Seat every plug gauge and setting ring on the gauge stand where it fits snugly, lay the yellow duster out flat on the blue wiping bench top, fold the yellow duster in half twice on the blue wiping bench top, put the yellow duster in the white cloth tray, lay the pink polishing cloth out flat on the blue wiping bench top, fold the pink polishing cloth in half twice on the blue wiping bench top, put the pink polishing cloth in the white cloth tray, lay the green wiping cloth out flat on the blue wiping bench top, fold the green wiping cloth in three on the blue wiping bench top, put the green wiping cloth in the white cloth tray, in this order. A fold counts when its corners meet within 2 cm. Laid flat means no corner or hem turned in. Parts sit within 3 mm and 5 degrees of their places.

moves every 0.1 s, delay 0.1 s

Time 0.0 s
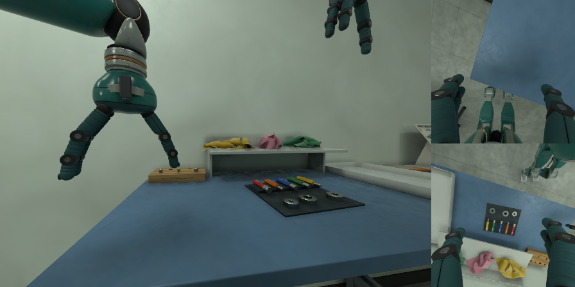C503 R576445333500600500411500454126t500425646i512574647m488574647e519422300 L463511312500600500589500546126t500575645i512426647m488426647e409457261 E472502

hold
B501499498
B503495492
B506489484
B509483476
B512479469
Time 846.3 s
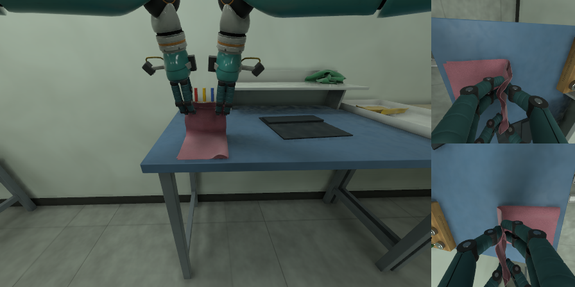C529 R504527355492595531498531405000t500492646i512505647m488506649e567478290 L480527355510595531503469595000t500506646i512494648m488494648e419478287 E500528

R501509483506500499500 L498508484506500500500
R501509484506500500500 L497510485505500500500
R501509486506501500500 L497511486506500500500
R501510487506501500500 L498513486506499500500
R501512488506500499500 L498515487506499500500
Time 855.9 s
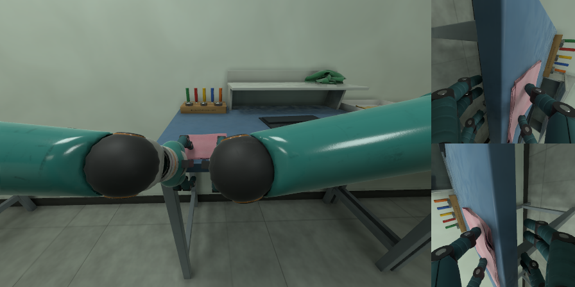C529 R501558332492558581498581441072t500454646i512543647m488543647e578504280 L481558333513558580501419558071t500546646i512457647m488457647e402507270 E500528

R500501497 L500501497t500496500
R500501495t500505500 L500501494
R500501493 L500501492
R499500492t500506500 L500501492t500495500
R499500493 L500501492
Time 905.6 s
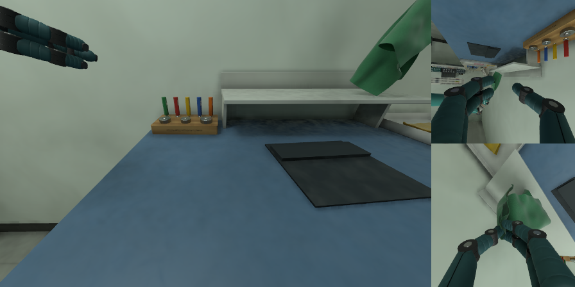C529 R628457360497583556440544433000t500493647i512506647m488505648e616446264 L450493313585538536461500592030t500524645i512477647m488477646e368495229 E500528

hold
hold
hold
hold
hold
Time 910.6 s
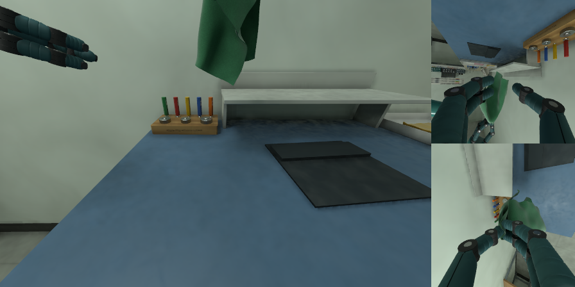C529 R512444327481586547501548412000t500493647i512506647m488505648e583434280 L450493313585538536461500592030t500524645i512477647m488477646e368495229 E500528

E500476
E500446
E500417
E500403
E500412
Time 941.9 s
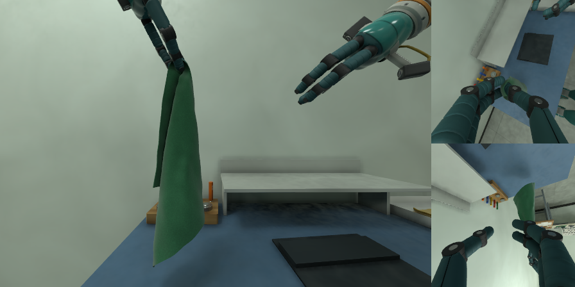C499 R544474321430559539453502412031t500475646i512523646m488523647e628476249 L480458320541581542535528411000t500506646i512495648m488495648e397423251 E500500

Le496517512
Le497519514
Le498519514
Le499520515
Le500517512
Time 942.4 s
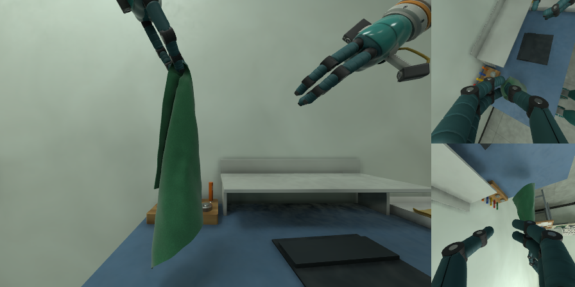C499 R544475321430559539453502412031t500475646i512523646m488523647e628478249 L480460321541581541535527410000t500506646i512495648m488495648e395436261 E500500

L500499500
hold
hold
hold
hold
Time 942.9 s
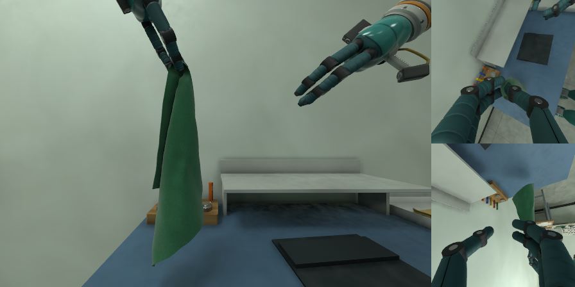C499 R544475321430559539453502412031t500475646i512523646m488523647e628477249 L480459321541581541535527410000t500506646i512495648m488495648e395438263 E500500

hold
hold
hold
L500499500501502501500
L500499500502505503500
L501498500504509505500
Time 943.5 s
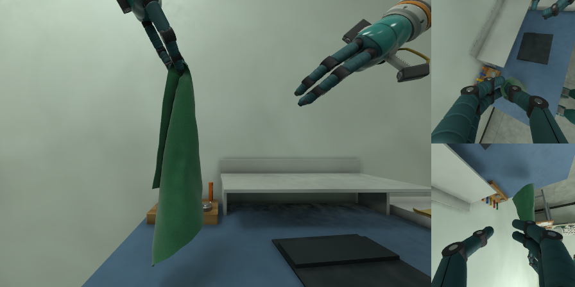C499 R544475321430559539453502412031t500475646i512523646m488523647e628477249 L480459321541581541533529410000t500506646i512495648m488495648e395438262 E500500

L501498500506512507500
L501498501507514509500
L501498501507515509500
L501498500507515509500
L502497500507515509500
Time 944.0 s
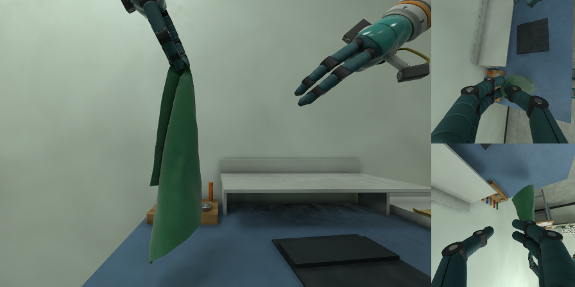C499 R544475321430559539453502412031t500475646i512523646m488523647e628477249 L480458321539583540503543410000t500506646i512495648m488495648e397438264 E500500

L502497500507515509500
L501497501506515509500
L500497501506515509500
L500497500506515509500
L501497500506515508500
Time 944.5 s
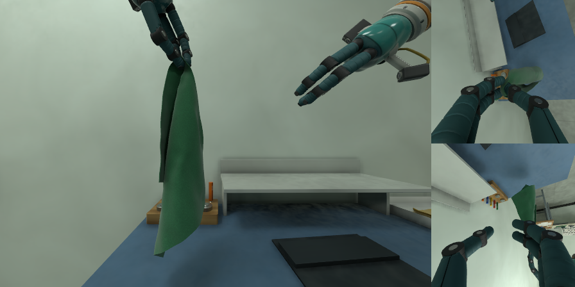C499 R544475321430559539453502412031t500475646i512523646m488523647e628477249 L481457321537584540473550418000t500506646i512495648m488495648e399438266 E500500

L501497501506515508500
L501498501506515509500
L501498501506515509500
L501497501506515509500
L502497501506515509500e505496501
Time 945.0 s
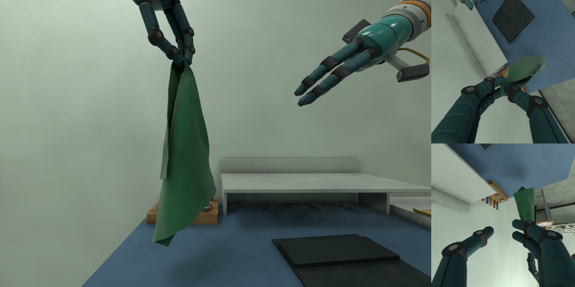C499 R544475321430559539453502412031t500475646i512523646m488523647e628477249 L481455322534586539444552436000t500506646i512495648m488495648e401438267 E500500

L502497501506515509500
L501498500506516509500
L501497500505516508500
L502498500505515508500
L502498501505516509500
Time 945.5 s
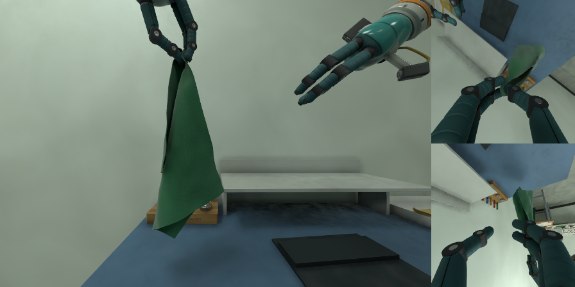C499 R544474321430559539453502412031t500475646i512523646m488523647e628477249 L482453322532587538421546461000t500506646i512495648m488495648e404436268 E500500

L501497501505516509500
L501497500505516508500
L500497500505515508500
L500498500505515508500
L501497500505516508500e504496499
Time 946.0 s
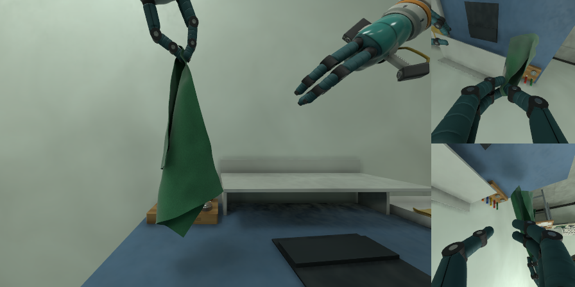C499 R544475321430559539453502412031t500475646i512523646m488523647e628477249 L482452322529588538407535490000t500505646i512496648m488495648e407436270 E500500

L501497500505516509500
L502497500505516509500
L501500501504516508500
L501498501505516508500t500484492
L500498500505516508500
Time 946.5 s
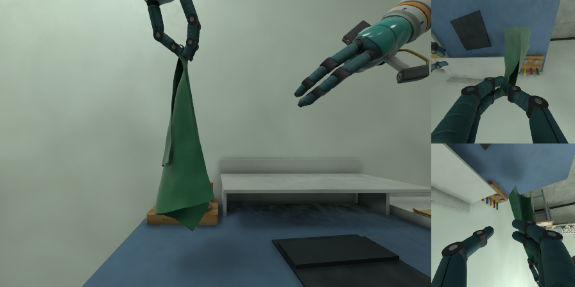C499 R544475321430559539453502412031t500475646i512523646m488523647e628478249 L483452322526589537405518525000t500505646i512496648m488495648e410436270 E500500

L501498499505516508500
L501498500504516508500
L501498501504516508500
L501498501504516508500
L501497501504516508500
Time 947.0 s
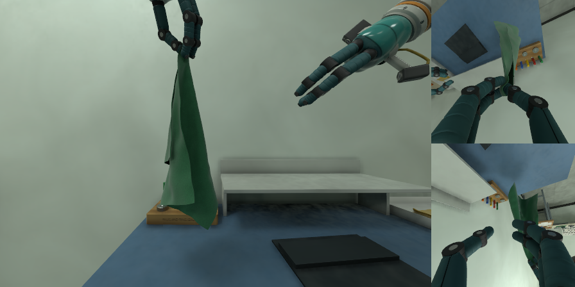C499 R544475321430559539453502412031t500475646i512523646m488523647e628478249 L483451322524590537415501553000t500505646i512496648m488495648e412436271 E500500

L501497501504516508500
L501497500504516508500
L501498500504516508500e503496499
L501498501504515507500
L500499501503511505500
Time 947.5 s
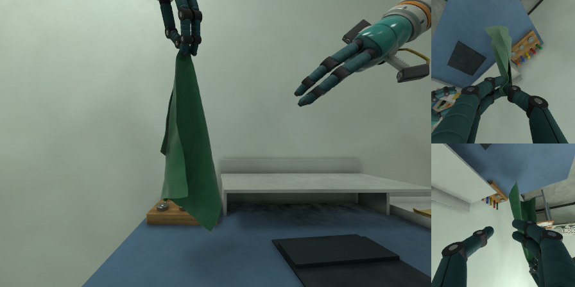C499 R544475321430559539453502412031t500475646i512523646m488523647e628478249 L484449323522591536436485575000t500505645i512496648m488495648e414434272 E500500

L501499500502507503500
L500500500501504502500
L500500500
hold
hold
hold
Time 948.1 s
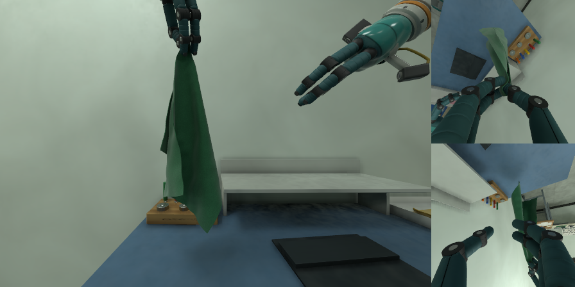C499 R544475321430559539453502412031t500475646i512523646m488523647e628477249 L484449323521591537442482579000t500505645i512496648m488495648e415434272 E500500

hold
hold
hold
hold
hold
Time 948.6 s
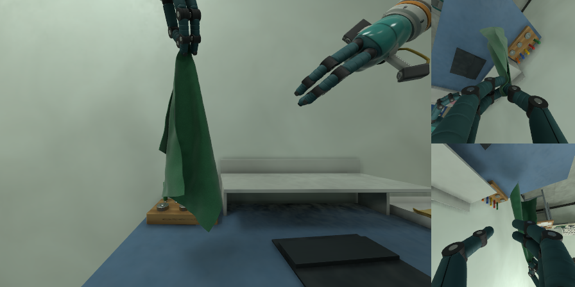C499 R544475321430559539453502412031t500475646i512523646m488523647e628477249 L484449323521591537442482579000t500505645i512496648m488495648e415434272 E500500

hold
hold
hold
hold
hold
hold
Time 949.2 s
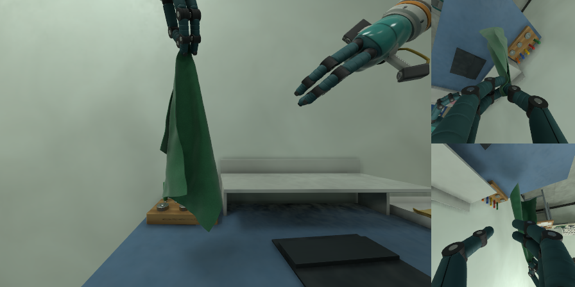C499 R544475321430559539453502412031t500475646i512523646m488523647e628477249 L484449323521591537442482579000t500505645i512496648m488495648e415434272 E500500

hold
hold
hold
hold
hold
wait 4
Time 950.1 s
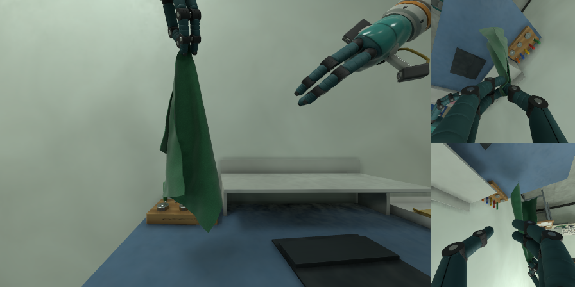C499 R544475321430559539453502412031t500475646i512523646m488523647e628477249 L484449323521591537442482579000t500505645i512496648m488495648e415434272 E500500

hold
hold
hold
hold
hold
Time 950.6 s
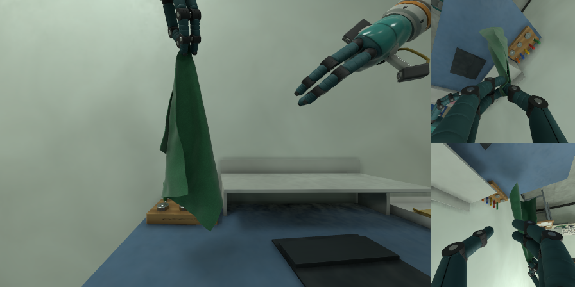C499 R544475321430559539453502412031t500475646i512523646m488523647e628477249 L484449323521591537442482579000t500505645i512496648m488495648e415434272 E500500

hold
hold
hold
hold
hold
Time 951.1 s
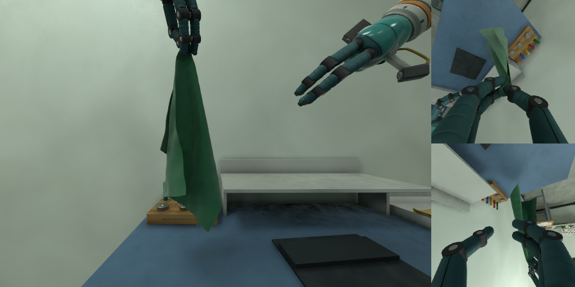C499 R544475321430559539453502412031t500475646i512523646m488523647e628477249 L484449323521591537442482579000t500505645i512496648m488495648e415434272 E500500

hold
hold
hold
L500499500499497500500
L499498500499494500500
L499497500499491499500
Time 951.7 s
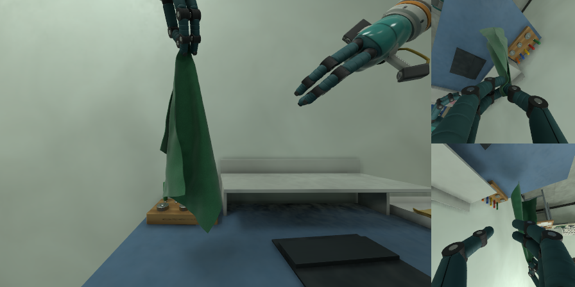C499 R544475321430559539453502412031t500475646i512523646m488523647e628477249 L484449323521591536440482578000t500505645i512496648m488495648e415434272 E500500

L498497501498489499500
L497497501498488499500
L497497500498487498500
L497497500498487498500
L498497501499487499500
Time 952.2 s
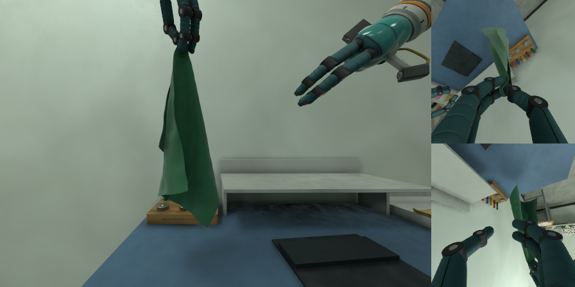C499 R544475321430559539453502412031t500475646i512523646m488523647e628477249 L482447323515592537424487563000t500505645i512495648m488495648e417432271 E500500

L498498502499487499500
L498498501499487499500
L498497501499487499500
L498496501499487499500
L498497501499487499500e505493497
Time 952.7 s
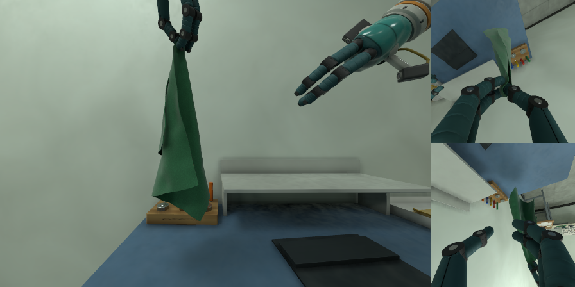C499 R544475321430559539453502412031t500475646i512523646m488523647e628477249 L481445324507592538410490543000t500505645i512495648m488496648e420429271 E500500

L498498500499487499500
L497497500500487499500e503492495
L497495500500488499500e503488491
L497497501500488498500
L498498501500487498500
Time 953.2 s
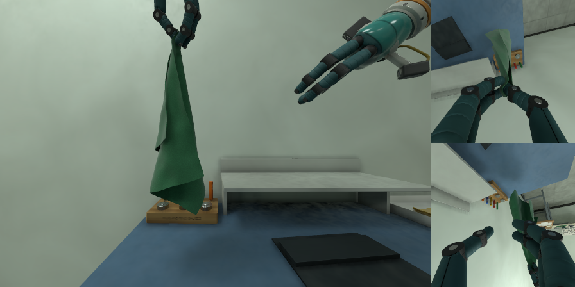C499 R544474321430559539453502412031t500475646i512523646m488523647e628477249 L479443324500593538403492521000t500505645i512495648m488496648e423424268 E500500

L499498501500487499500
L499497501501487499500
L499496500501487499500e507491494
L498496501501487499500e507488491
L497496501501487499500
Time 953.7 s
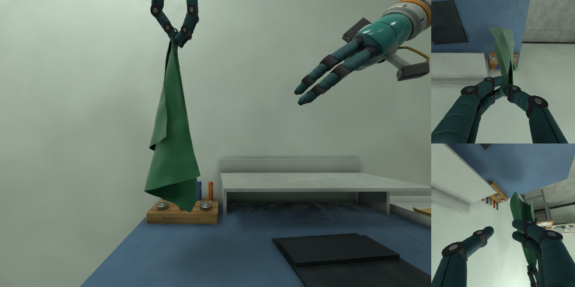C499 R544474321430559539453502412031t500475646i512523646m488523647e628476249 L478442324493592538400494496000t500505645i512495648m488496648e426420265 E500500

L497500502501487499500
L497498502502487498500
L498496501502488498500
L498497500501490499500e506494496
L499498500500493500500
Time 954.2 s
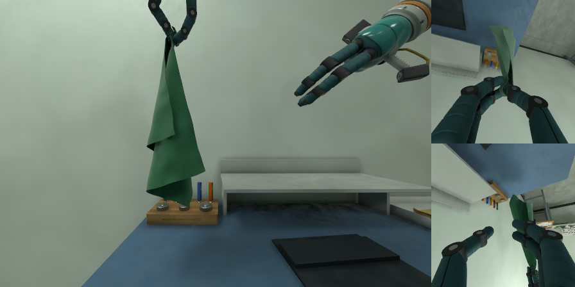C499 R544475321430559539453502412031t500475646i512523646m488523647e628477249 L477441325488592538403498475000t500505645i512495648m488496647e428420265 E500500

L499499500500496500500
hold
L500500500
hold
hold
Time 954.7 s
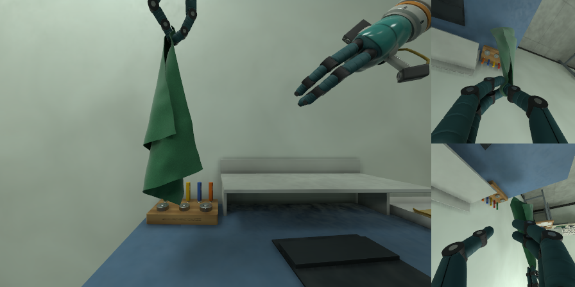C499 R544475321430559539453502412031t500475646i512523646m488523647e628477249 L476441325485591538405498468000t500505645i512495648m488496647e430419264 E500500

hold
hold
hold
hold
hold
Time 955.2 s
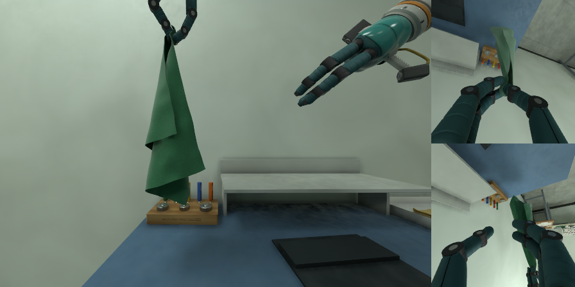C499 R544475321430559539453502412031t500475646i512523646m488523647e628477249 L476441325485591538405498469000t500505645i512495648m488496647e430419264 E500500

hold
hold
hold
hold
hold
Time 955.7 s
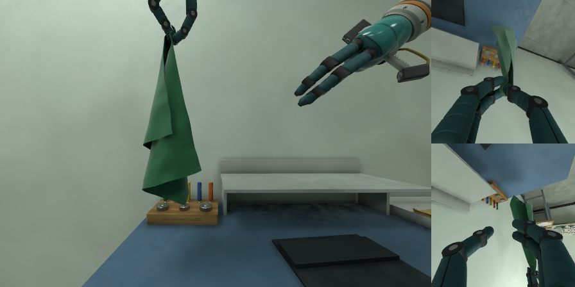C499 R544475321430559539453502412031t500475646i512523646m488523647e628477249 L477441325485591538405498469000t500505645i512495648m488496647e430419264 E500500

hold
hold
hold
hold
hold
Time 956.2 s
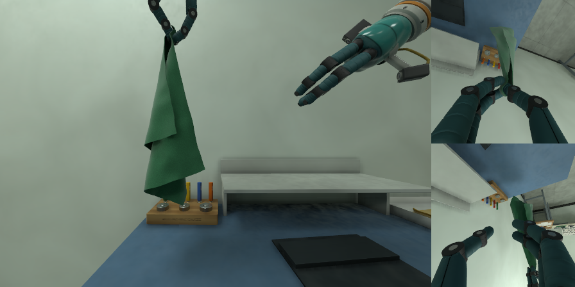C499 R544475321430559539453502412031t500475646i512523646m488523647e628477249 L477441325485591538405498469000t500505645i512495648m488496647e430419264 E500500

hold
hold
hold
hold
hold
hold
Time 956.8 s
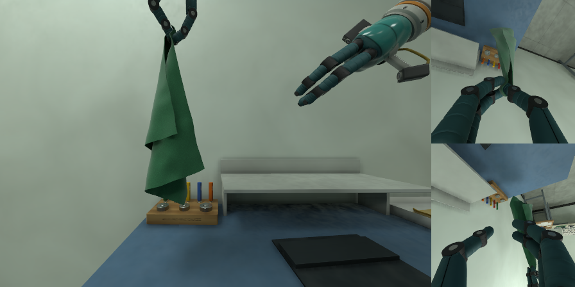C499 R544475321430559539453502412031t500475646i512523646m488523647e628477249 L477441325485591538405498469000t500505645i512495648m488496647e430419264 E500500

hold
hold
hold
hold
hold
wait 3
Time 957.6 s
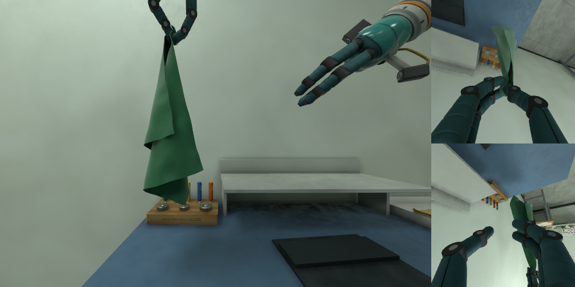C499 R544475321430559539453502412031t500475646i512523646m488523647e628477249 L477441325485591538405498469000t500505645i512495648m488496647e430419264 E500500

hold
hold
hold
hold
hold
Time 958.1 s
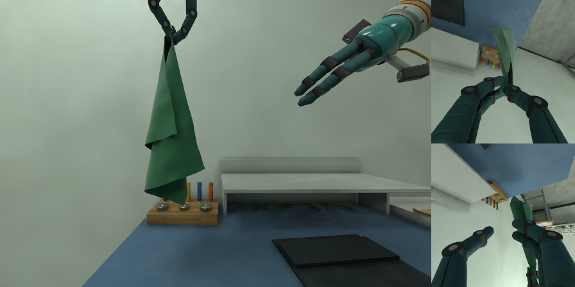C499 R544475321430559539453502412031t500475646i512523646m488523647e628477249 L477441325485591538405498469000t500505645i512495648m488496647e430419264 E500500

hold
hold
R497503499500500503500t500505500i500496500m500495500
R493506497501500505500
R486510495502499508500i500496500
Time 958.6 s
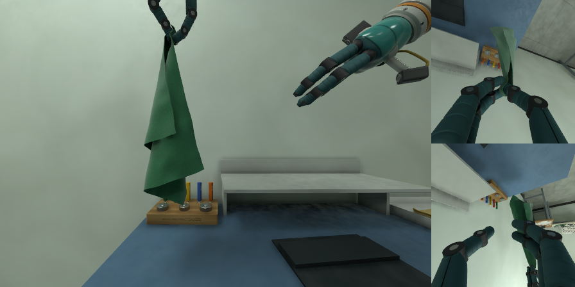C499 R543476321428557539453501412027t500478646i512522646m488521647e628478249 L477441325485591538405498469000t500505645i512495648m488496647e430419264 E500500

R479513494503498512500t500502499i500499500e503519494
R475515494503498515500t500507498i500495499m500495499
R473514494504498516500t500502500i500499500m500498500
R473514493504498515500t500505499i500497499m500496499
R474516492504498515500t500497501i500501501m500502500
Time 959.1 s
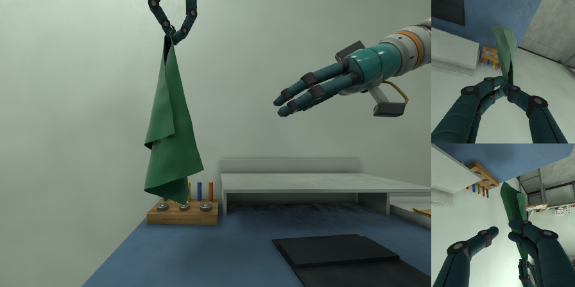C499 R531482317416536539456495410016t500484645i512517646m488516646e629489246 L477441325485591538405498469000t500505645i512495648m488496647e430419264 E500500

R474517493504498516500
R474518494504498516500
R472516494503498515500e486539499
R472514494503498515500
R471513493504498515500
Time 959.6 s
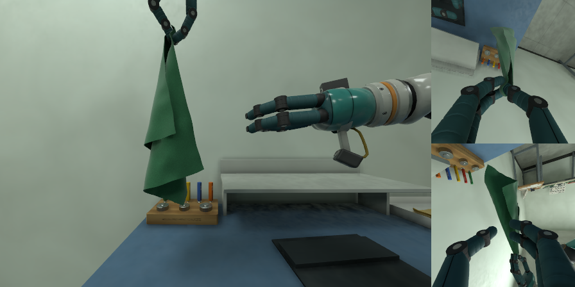C499 R516490314408508538462489408020t500481645i512518647m488518646e624510246 L476440325485591538405498469000t500505645i512495648m488496647e430419264 E500500

R471514493504498515500
R469512493504498515500
R469512493504499515500
R470511494503499515500
R472510496503498513500e452542488
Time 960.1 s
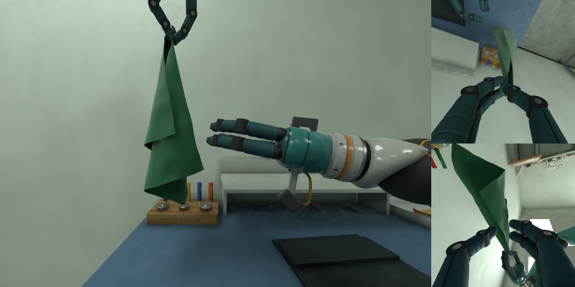C499 R500496310408479534468486406020t500481645i512518647m488518646e606535243 L476441325485591538405498469000t500505645i512495648m488496647e430419264 E500500

R479507497502499510500
R488504498501499506500
R495502499501500503500
hold
R500500500500500500500
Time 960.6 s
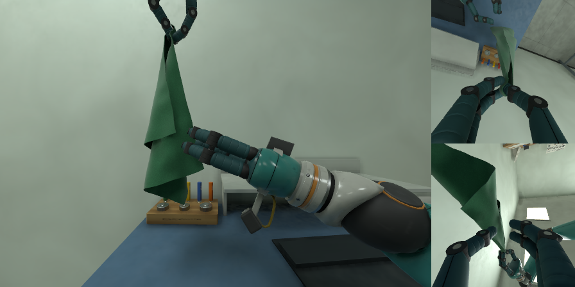C499 R492498309412466532472484405020t500481645i512518647m488518646e588549238 L477440325485591538405498469000t500505645i512495648m488496647e430419264 E500500

hold
hold
R498500502500500501500
R495499503501500503500
R493498504502500505500
